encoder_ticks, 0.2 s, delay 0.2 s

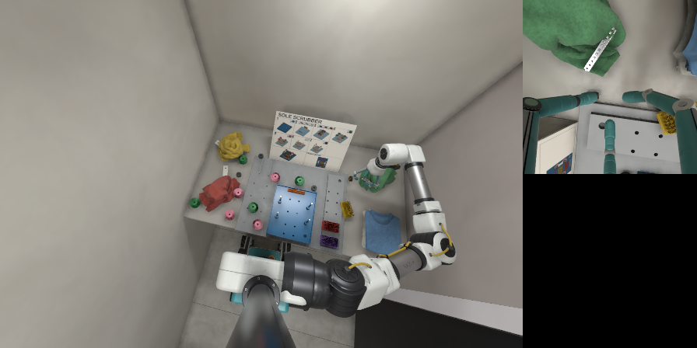R joints 49 63 -46 81 -111 90 36, 542 -453 902, 4 -3 -100, -90 44 -5, 40, tips 0 -27 199, 23 13 200, -23 13 200. Torso joints 417. Base. Camera 43 -1 1918, 40 7 -92, 16 -99 -1
2607,2768,1523,2964,791,3075,2455,40,0,-27,199,23,13,200,-23,13,200,417,0,0,2048

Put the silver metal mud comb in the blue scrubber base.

2628,2758,1530,2824,773,3046,2385,41,0,-27,200,23,13,199,-23,13,199,417,0,0,2048
